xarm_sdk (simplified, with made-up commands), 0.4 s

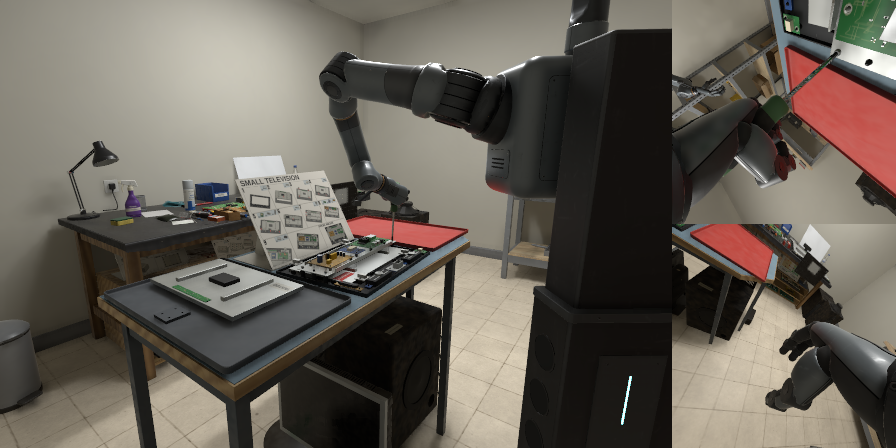R 469 -517 184, 0 0 -100, 84 54 0, 63, tips 16 7 123, 27 86 125, 6 86 125, -16 86 121. L 619 251 169, 95 -22 -22, 29 88 38, 0, tips 23 -35 94, 25 -41 67, 6 -40 66, -13 -38 60. Base. Camera -683 453 370, 98 1 -22, 1 -100 -1
right.set_servo_cartesian([468.7, -516.8, 183.6, 179.9, -0.1, 123.0])
right.set_gripper_position(554)
right.move_thumb(16.5, 7.1, 123.4)
right.move_index(27.1, 86.0, 124.7)
right.move_middle(5.6, 86.2, 124.8)
right.move_ring(-16.1, 86.0, 121.2)
left.set_servo_cartesian([619.1, 250.8, 169.4, 120.0, 64.3, 104.6])
left.set_gripper_position(0)
left.move_thumb(22.6, -35.0, 94.3)
left.move_index(24.6, -41.2, 67.5)
left.move_middle(5.6, -40.2, 66.2)
left.move_ring(-13.1, -38.1, 60.1)
base.move(0.0, 0.0, 0.0)

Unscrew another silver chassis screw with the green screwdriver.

right.set_servo_cartesian([469.6, -516.1, 183.5, 180.0, 0.0, 123.0])
right.set_gripper_position(549)
right.move_thumb(16.7, 7.7, 123.4)
right.move_index(27.3, 85.3, 124.7)
right.move_middle(5.6, 86.8, 124.6)
right.move_ring(-16.3, 86.0, 121.2)
left.set_servo_cartesian([623.1, 273.5, 169.3, 118.9, 64.3, 122.0])
left.move_thumb(22.7, -36.1, 93.7)
left.move_index(24.4, -40.9, 66.2)
left.move_middle(5.6, -42.1, 62.2)
left.move_ring(-13.0, -39.0, 58.0)
